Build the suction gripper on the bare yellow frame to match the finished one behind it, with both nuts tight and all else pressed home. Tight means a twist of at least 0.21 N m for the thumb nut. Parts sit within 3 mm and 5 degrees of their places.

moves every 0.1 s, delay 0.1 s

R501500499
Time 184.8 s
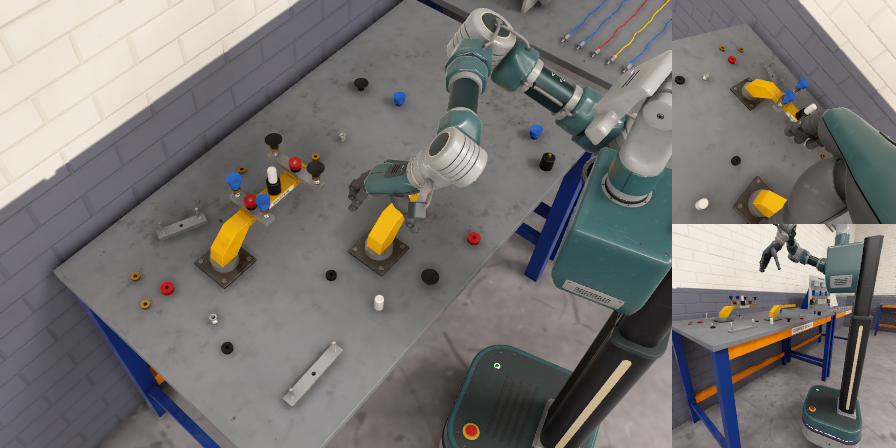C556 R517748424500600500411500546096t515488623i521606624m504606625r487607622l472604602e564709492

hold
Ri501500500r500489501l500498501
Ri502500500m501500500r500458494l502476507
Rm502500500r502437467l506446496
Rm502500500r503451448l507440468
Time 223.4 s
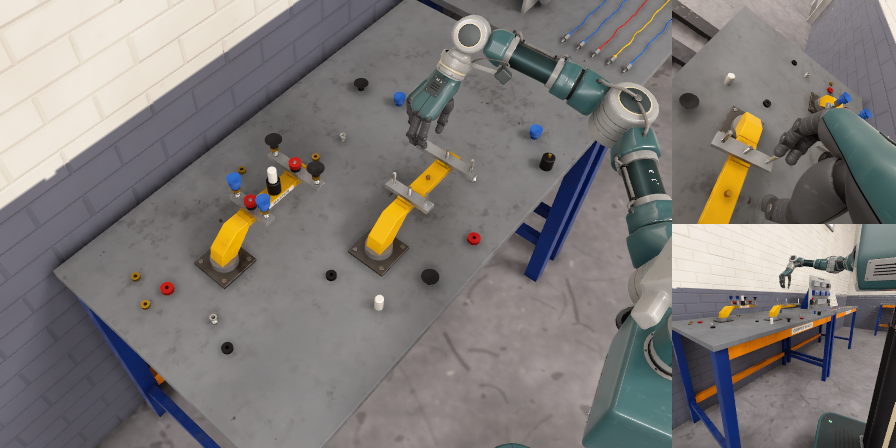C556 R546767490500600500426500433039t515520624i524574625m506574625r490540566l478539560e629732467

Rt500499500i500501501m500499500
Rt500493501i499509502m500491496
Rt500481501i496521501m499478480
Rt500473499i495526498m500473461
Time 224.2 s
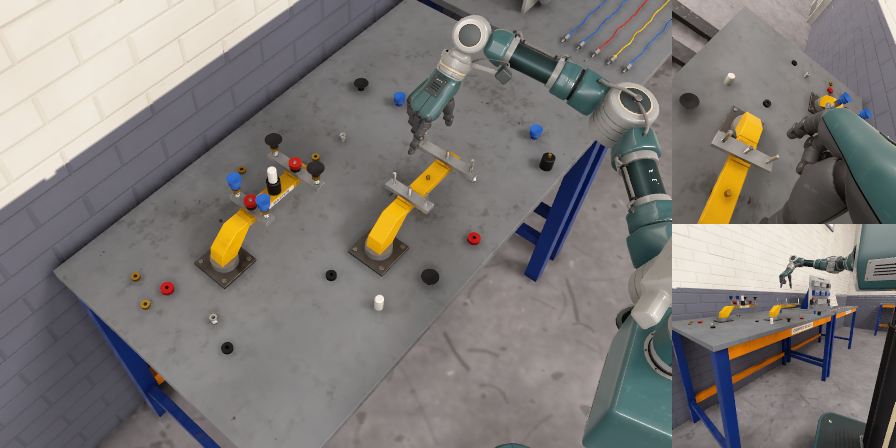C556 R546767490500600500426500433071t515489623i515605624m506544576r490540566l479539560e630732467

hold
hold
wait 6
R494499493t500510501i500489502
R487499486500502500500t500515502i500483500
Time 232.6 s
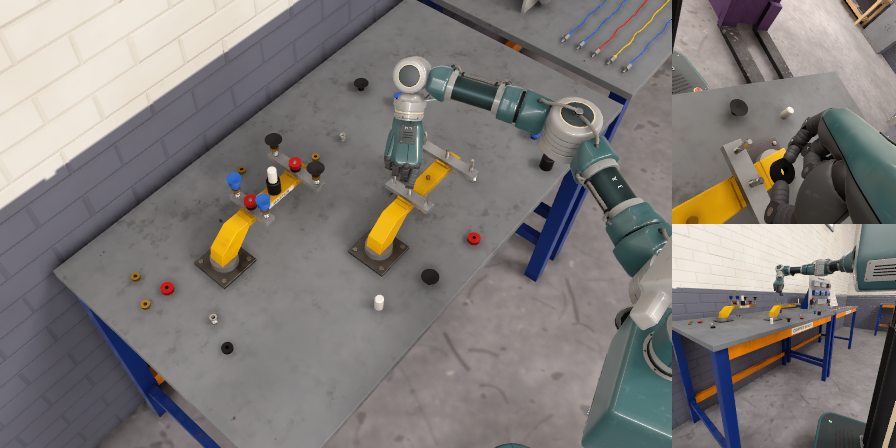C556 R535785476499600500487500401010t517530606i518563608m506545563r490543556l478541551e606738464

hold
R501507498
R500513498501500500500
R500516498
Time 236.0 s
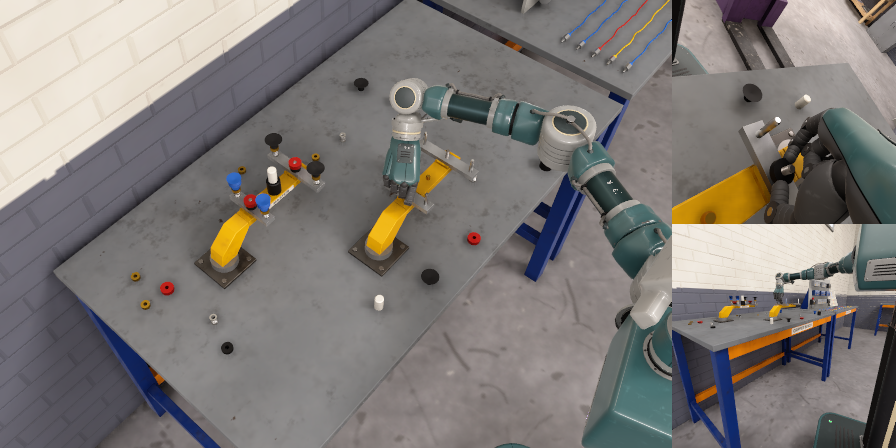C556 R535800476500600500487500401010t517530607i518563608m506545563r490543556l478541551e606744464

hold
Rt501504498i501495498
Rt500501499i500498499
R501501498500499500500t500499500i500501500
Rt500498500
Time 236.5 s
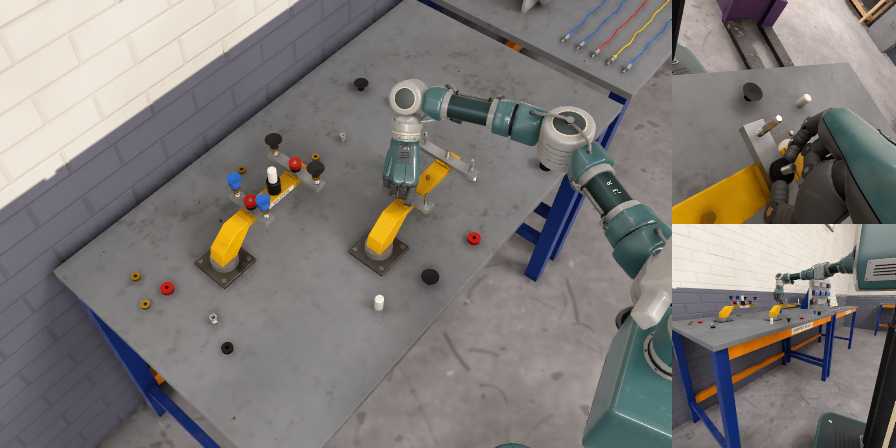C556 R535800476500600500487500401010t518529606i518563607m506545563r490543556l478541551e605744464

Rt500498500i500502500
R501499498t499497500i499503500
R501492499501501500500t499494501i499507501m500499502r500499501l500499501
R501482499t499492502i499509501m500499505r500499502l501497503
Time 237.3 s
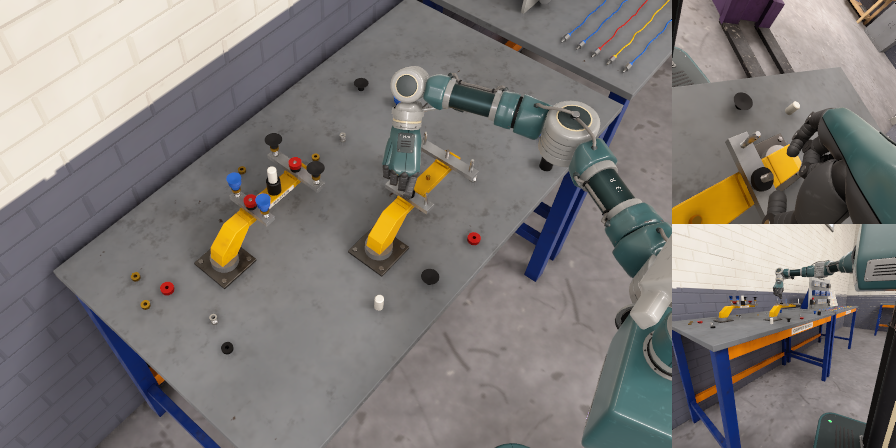C556 R534787475499600501484501401022t517521607i517573608m506544570r490541561l479539556e606737464

R472468472499517500500e493489497
R472475473499515500500r500500502l500500502e490491496
R478483478500511500500r500500502e491493496
R485489484500506500500r500500502l501500502e493496496
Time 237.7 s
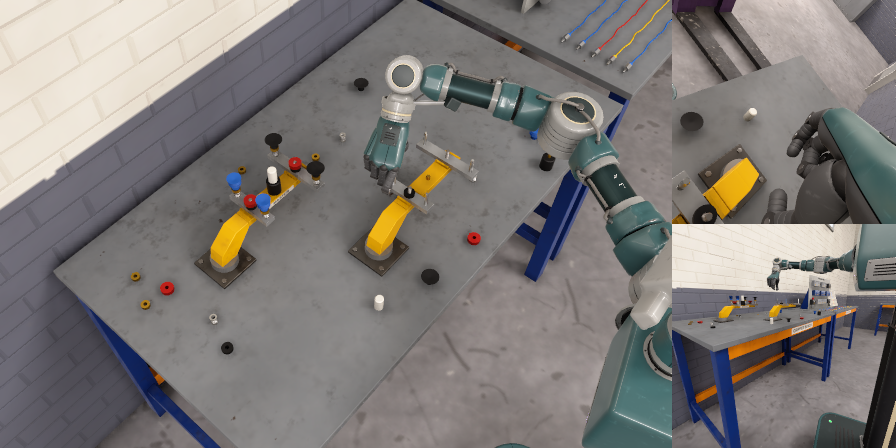C556 R523775466500600500464500407021t517522606i517573608m506543574r490541563l478539557e604733463

R493494491500503501500r500500502e496497498
Re499498499
hold
hold
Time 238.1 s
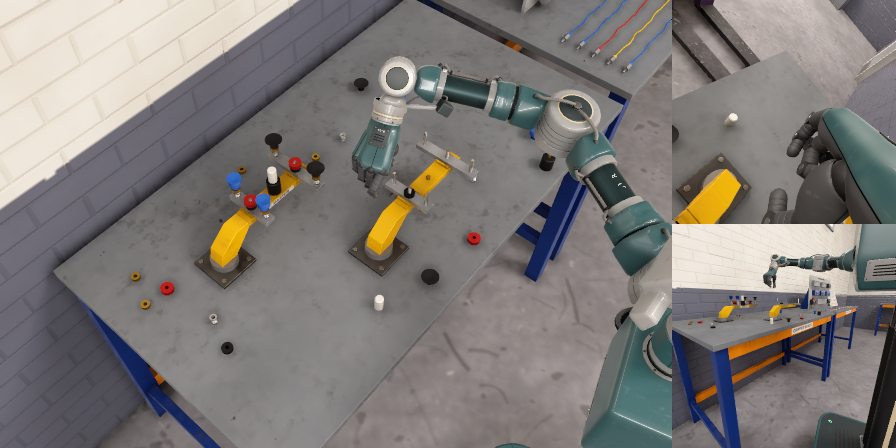C556 R519772462500600500459500409021t517522606i517573608m506543574r490541565l479539559e603731462

hold
Rt500498504i500503506m500500504
Rt501490513i501513515m499505523
Rt501478517i503525516m499528544
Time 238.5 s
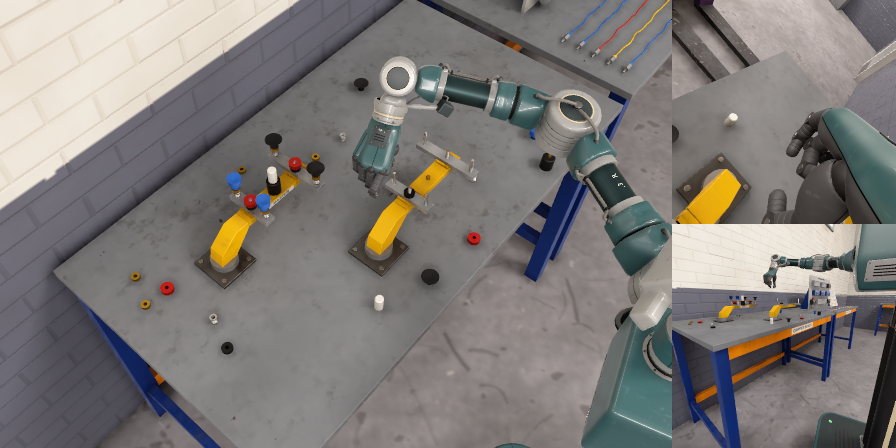C556 R519772462499600500459500409027t517518612i516578616m506543583r490541565l479539559e603731462

Rt500471511i506524509m500552542
Rt500477503i506517501m501554524
Rt498488499i504508499m502535506
Rt498496499m501515500
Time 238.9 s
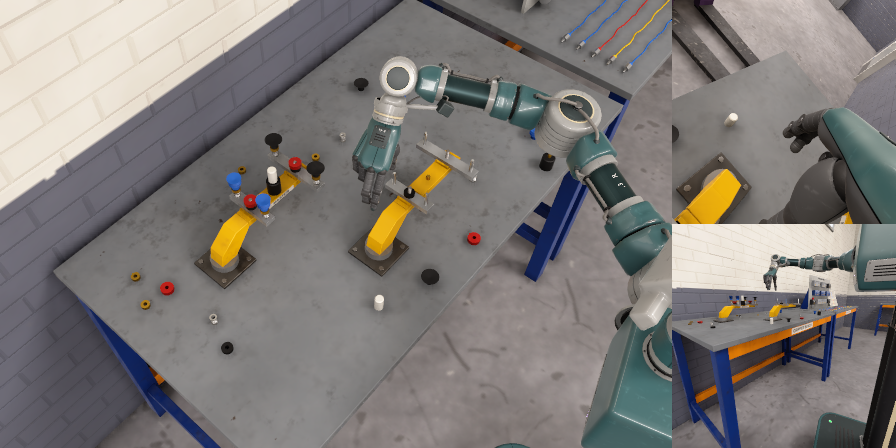C556 R519772462499600500459500409096t517489623i523605624m506601625r490541565l479539559e603731462

Rm500505500
hold
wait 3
B504500500
B511500500
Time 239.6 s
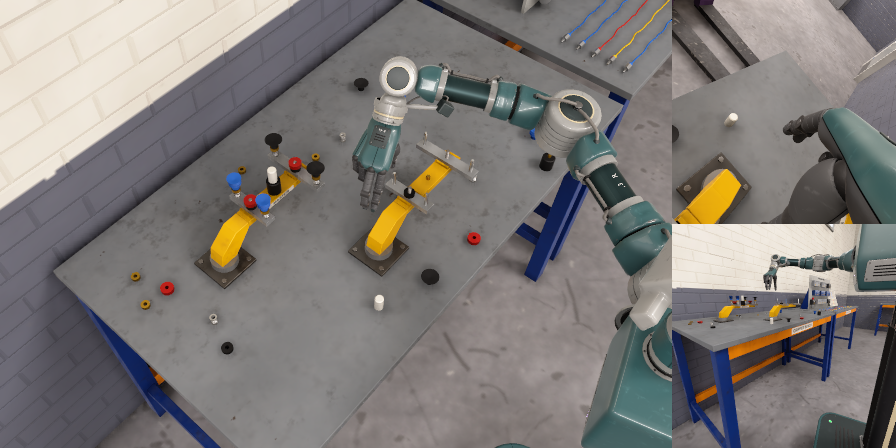C556 R519772462499600500459500409096t515488623i523606624m506606625r490541565l479539559e602731462

B521499500
B529499500
B536499500
B542499499
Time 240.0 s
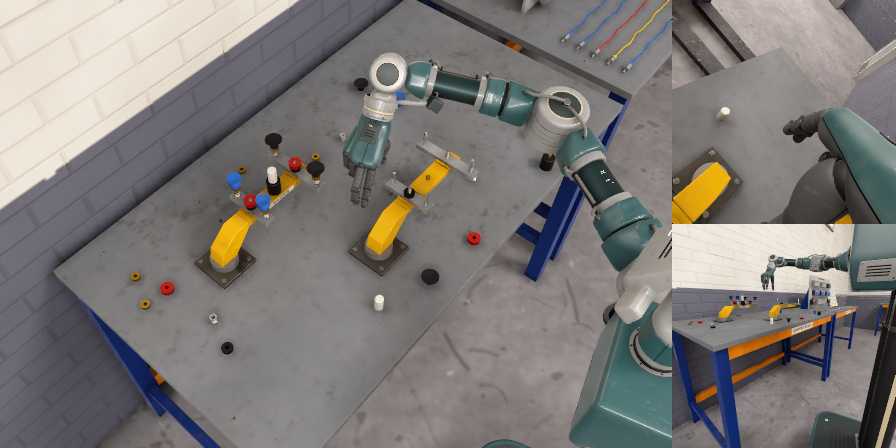C556 R511772466499600500459500409096t515488623i523606624m506606625r490541565l479539559e592732467

B546498499
B549498499
B550499500
B550499500
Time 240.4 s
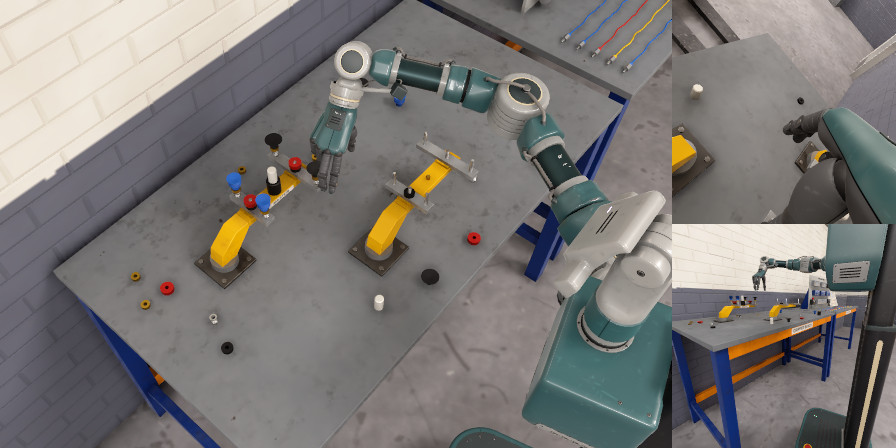C556 R494772476499600500458500409096t515488623i523606624m506606625r490541565l479539559e575731477

B547499500
B543498499
B538499499
B532499500
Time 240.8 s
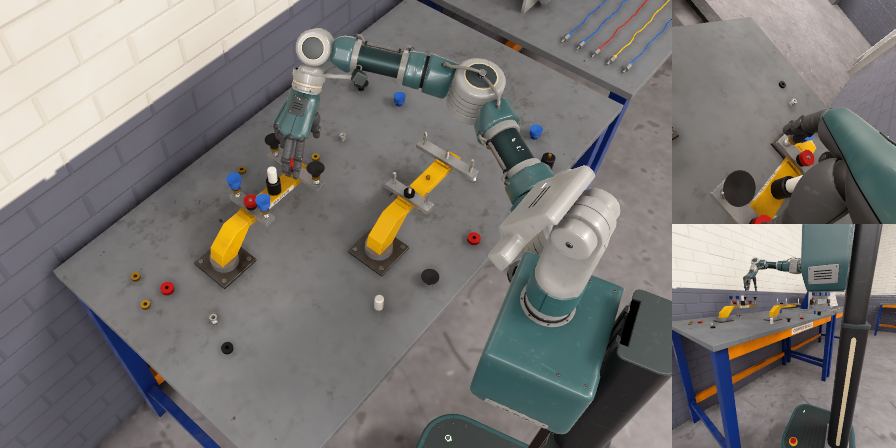C556 R476772486500600500458500409096t515488623i523606624m506606625r490541565l479539559e559731487

B525499500
B516499500
B507500500
hold
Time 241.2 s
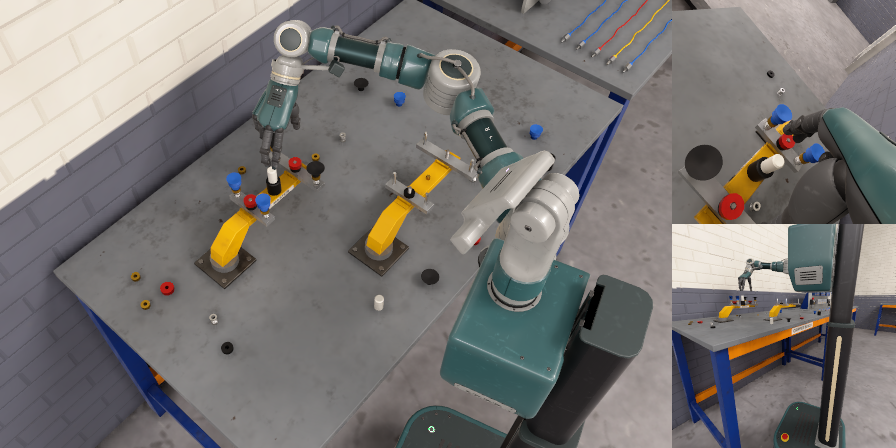C556 R468772491500600500458500409096t515488623i523606624m506606625r490541565l479539559e552731490

hold
hold
hold
hold
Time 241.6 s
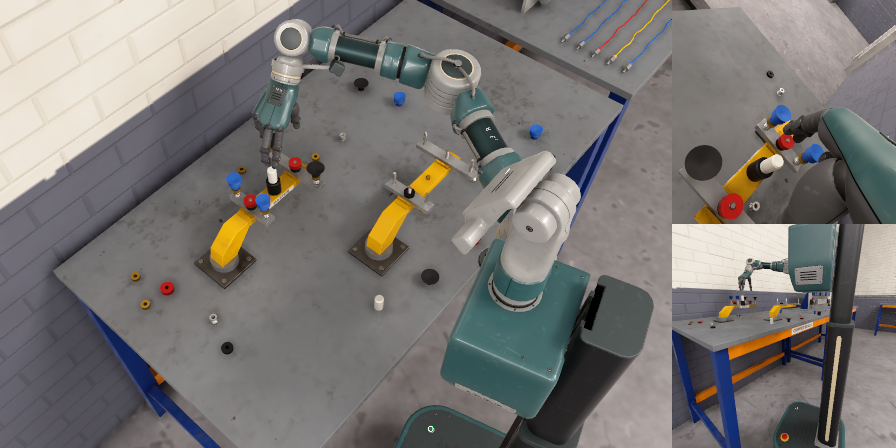C556 R469772490499600500458500409096t515488623i523606624m506606625r490541565l479539559e552731490

hold
hold
R501499498
hold
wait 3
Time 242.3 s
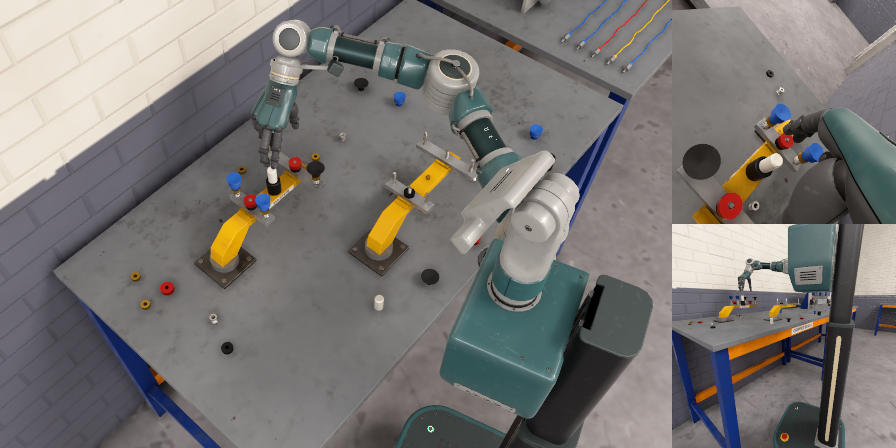C556 R468772490500600500458500409096t515488623i523606624m506606625r490541565l479539559e552731490

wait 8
R495499493500502500500t500509502i500497501m500497500
R488499486500504500500t500514502i500492501m500492500
R478500477500506500500t500516501i500489501m500488500
R471500471500510500500t499512500i500488500m500488500
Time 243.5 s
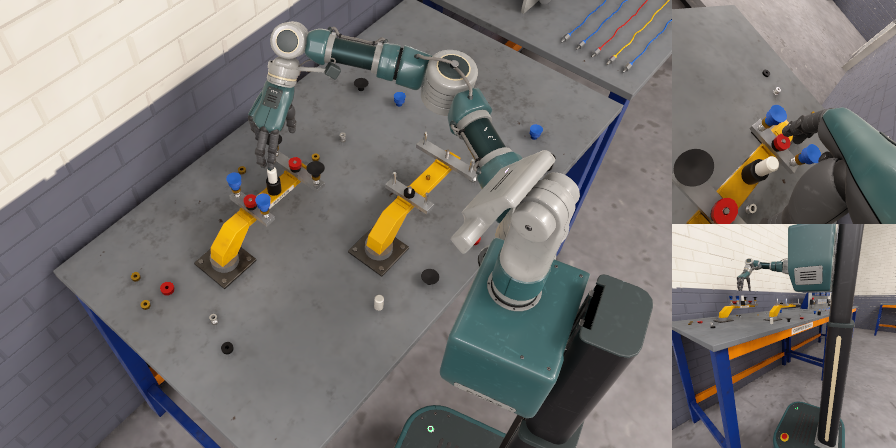C556 R466772488500600500456500410091t516496624i523602625m506602625r490541565l479539559e551731490

R465500465500514500500t499510500i500489500m500488500e482494491
R461500462500517500500t500512500i500489500m500488500
R459503461501520501500t500509500i500488500m500488500
R460508461501522501500i500489500m500488500
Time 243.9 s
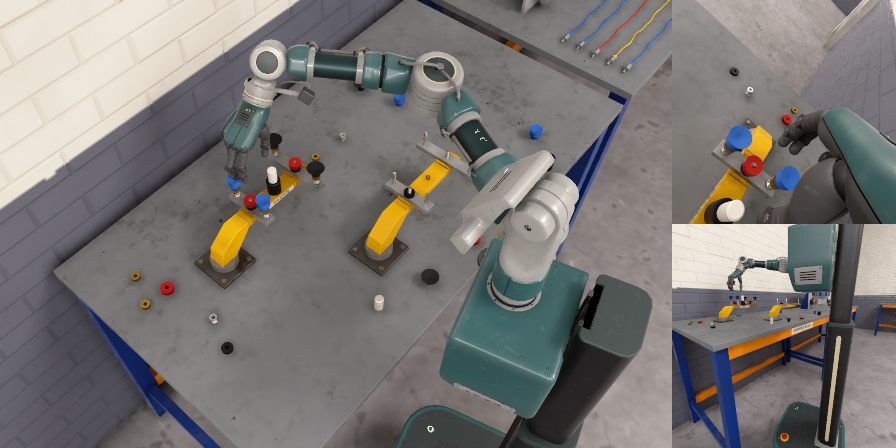C556 R449773473500600500437500422055t515514625i523584626m506584625r490541565l479539559e541729485

R461514462500523501500t500502500i500495500m500495500e477495486
R463521463500524500500t500502500i500495500m500495500
R465527466500524501500t500503500
R467532467500524501500t500501500i500499500m500499500
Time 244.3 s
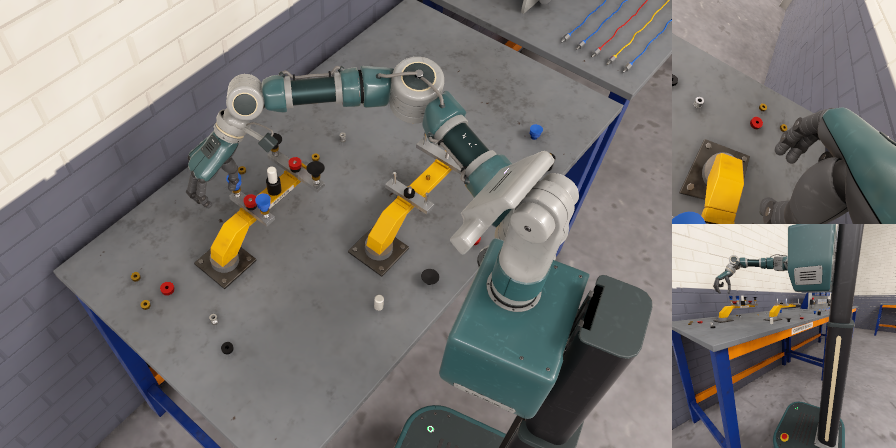C556 R434778460501600500417501444044t515517625i523576626m506576625r490541565l479539559e533727480

R469536470500524501500t500506499i500497499m500497499r500500499l500500499e471498476
R470539470500523501500t500502500i500499500m500499500r500499501l500501500e467498470
R470539471501521501500t500505499i500497499m500497499r500499500l500500499
R471538472501520501500t500499500i501500500m500501500r500500501l500500501
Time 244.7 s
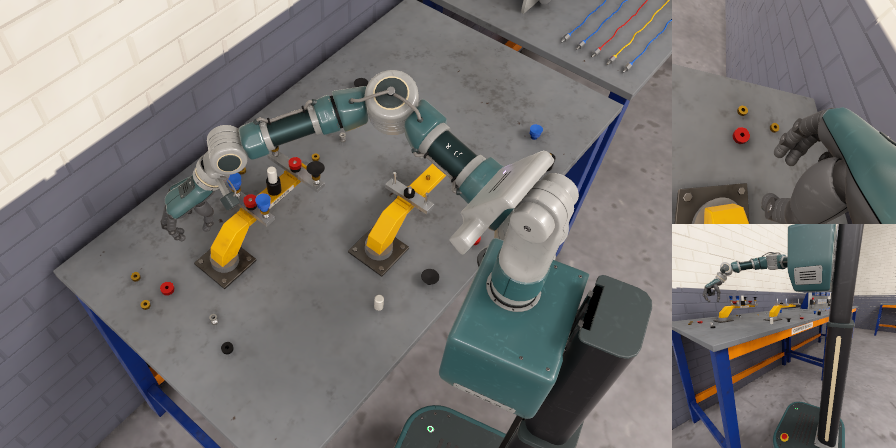C556 R418796445501600499402500479036t515522624i523573625m506573625r490540566l479539559e518727466

R473535474501517501500e469524467
R476531477500513501500e475534473
R483525483500509500500
R489516489501505500500
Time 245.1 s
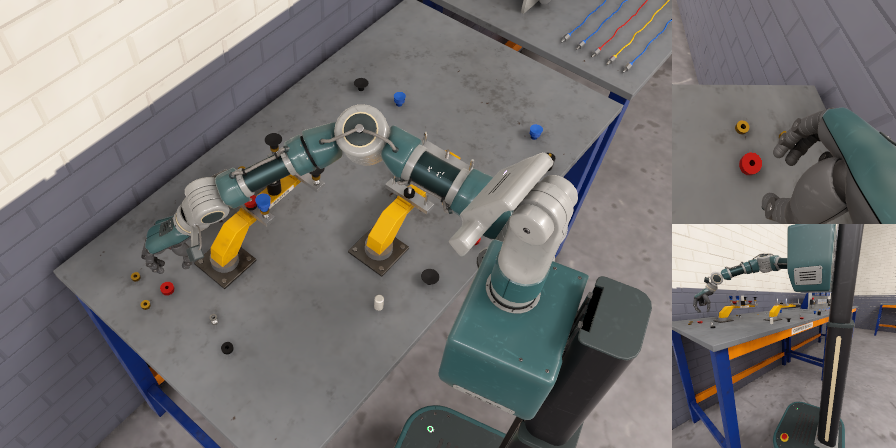C556 R407810435500600499400500501037t515521624i524573625m506573625r490540566l479539560e507736454

R495508493
hold
R501500499500501501500
hold
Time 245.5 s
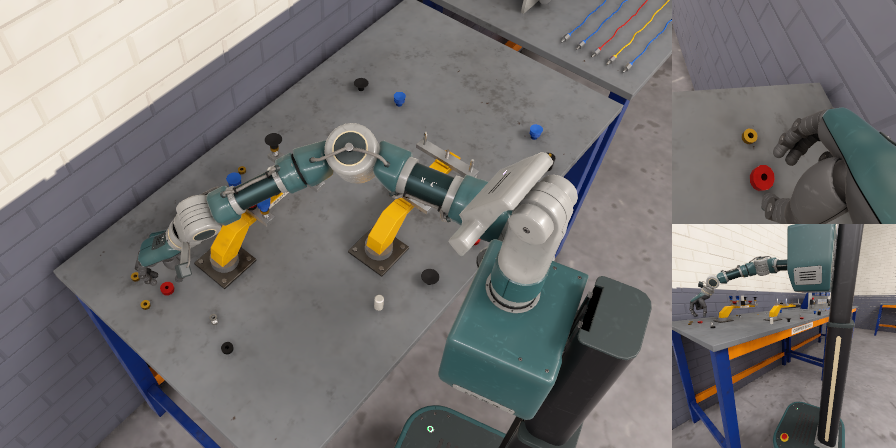C556 R405813433500600500400500503037t515521624i524573625m506573625r490540566l479539560e506738451

R501499499500500500500
hold
hold
hold
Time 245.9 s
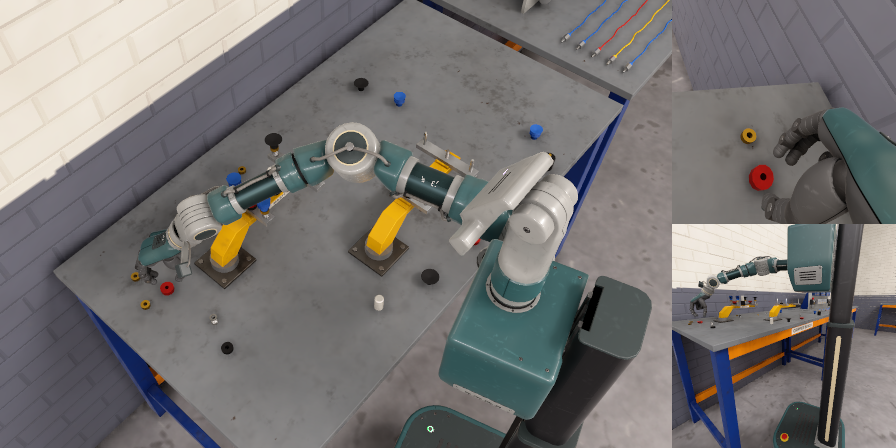C556 R405813433500600500400500504037t515521624i524573625m506573625r490540566l479539560e506738452

hold
R501500499
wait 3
R498500499
R494503500
R495511499
R499517498
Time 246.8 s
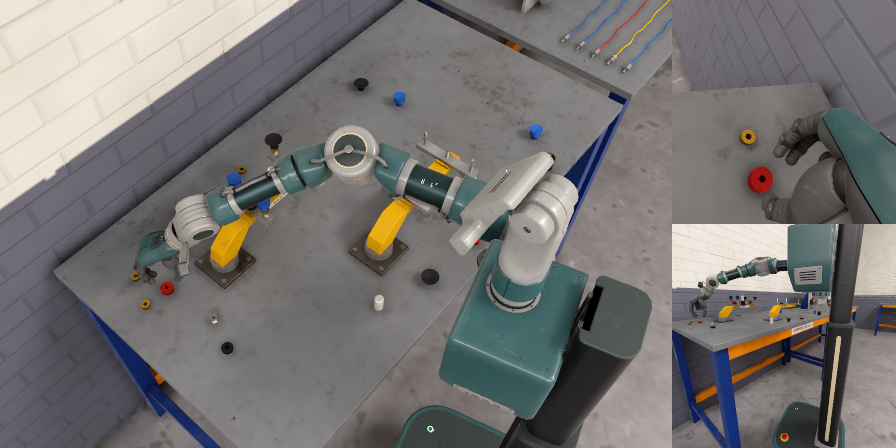C556 R404813434500600500400500504037t515521624i524573625m506573625r490540566l479539560e505740450

R501519498
R501516499
R502513499
R501508499
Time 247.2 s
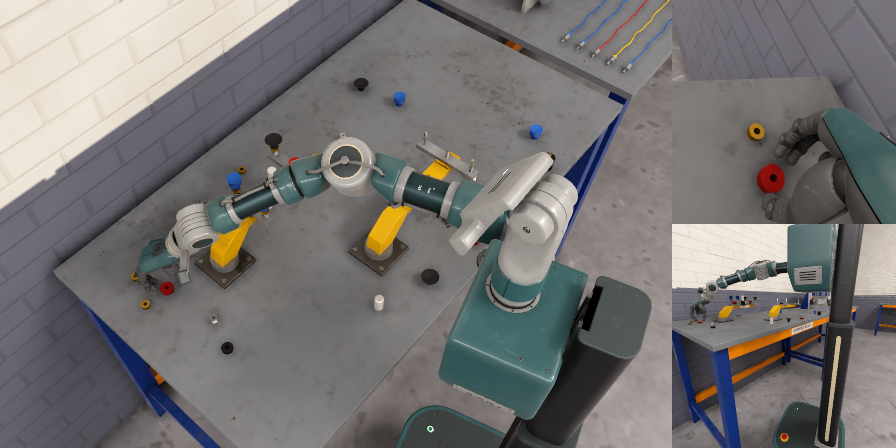C556 R403821433500600500400500504037t515521624i524573625m506573625r490540566l479539560e504745449

R501504498
R501501498
hold
hold
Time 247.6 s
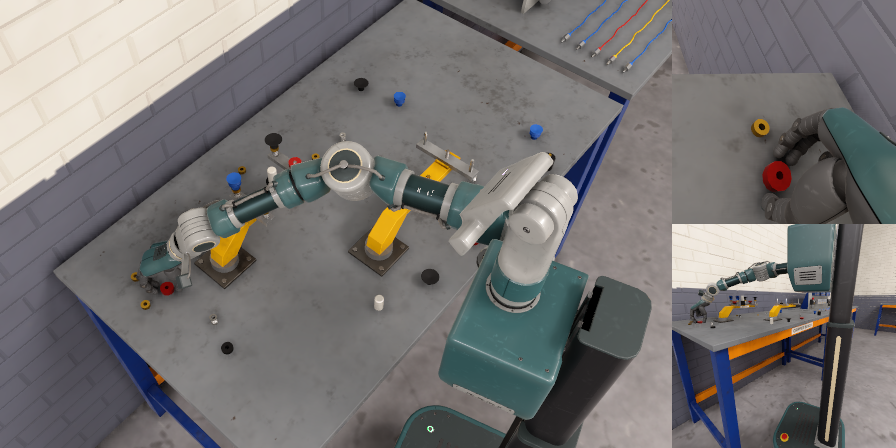C556 R403824434500600500400500504037t515521624i524573625m506573625r490540566l479539560e504747448

Rt500504500i500496500m500496500
hold
Rt500504500i500496500m500496500
Rt500504500i500496500m500496500
Ri500496500m500496500
Rt500503500i500496500m500496500
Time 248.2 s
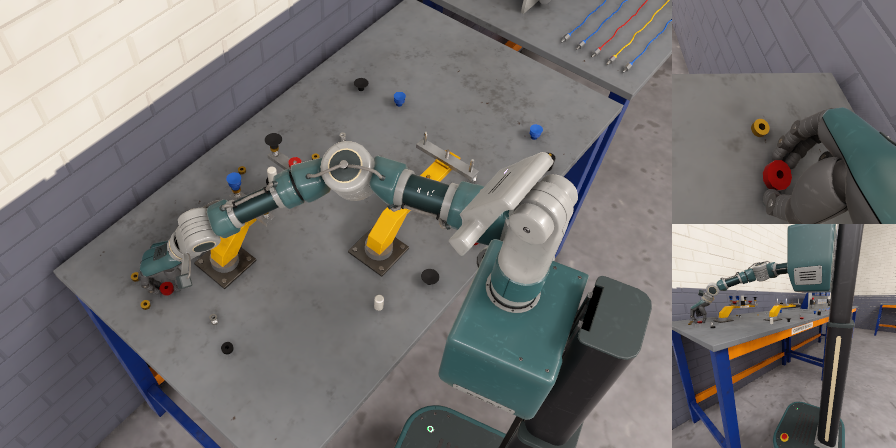C556 R403824434500600500400500504027t515526624i524568625m506568625r490540566l479539560e504747448

Rt500499500i499501500m500496500
Rm500496500
R501498499t500503500i499498500m501500500
R501492499t501507499i500496499m500500499r500500497l500500498
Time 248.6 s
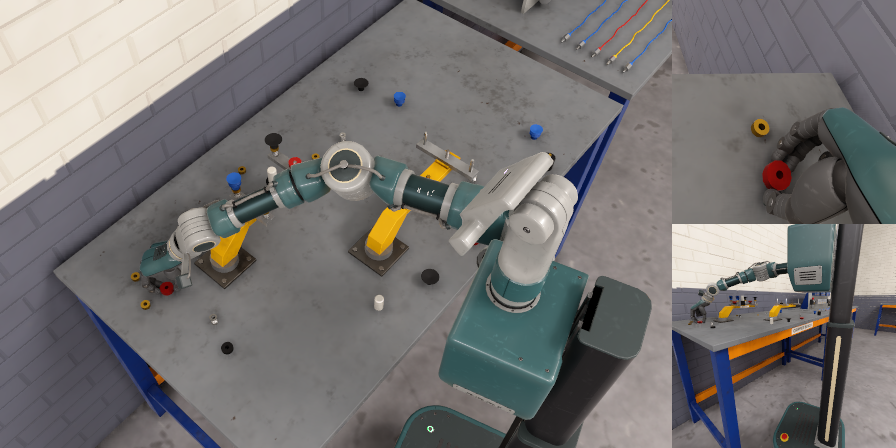C556 R403823434500600500400500504025t515525624i523567625m506563625r490540566l479539560e504747448

R503483499500499500500t500505499
R511475502500496500500t500504499r500500497l501500497
R521469506500493500500m500499500r500500497e515473525
R531464509500490500500l500501498
